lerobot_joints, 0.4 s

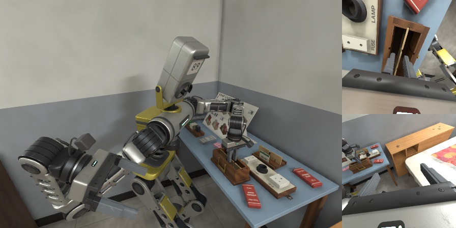R joints 135 133 -64 121 -51 100 -22, 179 -434 339, 80 38 -46, 46 -88 6, 110. L joints 81 38 -84 126 85 -94 -137, 330 105 80, 1 0 -100, -69 -72 0, 23. Torso joints 329. Base. Camera 382 -630 628, -44 81 -38, 89 46 -5
{"right_j1.pos": 134.8, "right_j2.pos": 133.3, "right_j3.pos": -64.0, "right_j4.pos": 121.0, "right_j5.pos": -50.8, "right_j6.pos": 99.9, "right_j7.pos": -22.1, "right_grip.pos": 100, "left_j1.pos": 81.5, "left_j2.pos": 38.5, "left_j3.pos": -84.0, "left_j4.pos": 126.0, "left_j5.pos": 84.5, "left_j6.pos": -94.3, "left_j7.pos": -136.9, "left_grip.pos": 21, "t1.pos": 328.7, "forward.pos": 0.0, "left.pos": 0.0, "turn_left.pos": 0.0}

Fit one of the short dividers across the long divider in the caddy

{"right_j1.pos": 134.8, "right_j2.pos": 133.3, "right_j3.pos": -64.0, "right_j4.pos": 121.0, "right_j5.pos": -50.8, "right_j6.pos": 99.9, "right_j7.pos": -22.1, "right_grip.pos": 100, "left_j1.pos": 84.1, "left_j2.pos": 42.0, "left_j3.pos": -80.3, "left_j4.pos": 123.7, "left_j5.pos": 88.9, "left_j6.pos": -97.1, "left_j7.pos": -121.0, "left_grip.pos": 21, "t1.pos": 328.6, "forward.pos": -0.3, "left.pos": 0.0, "turn_left.pos": 0.0}
